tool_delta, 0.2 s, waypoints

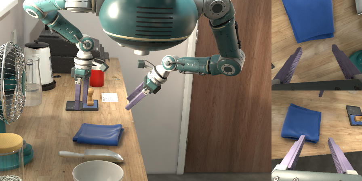R 4 561 1560, -63 75 18, 6 -18 98, 60. L -177 564 1531, -5 100 -4, -20 -5 -98, 78. Camera 697, 2 31 95, 100 -5 0

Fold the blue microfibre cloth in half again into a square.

done
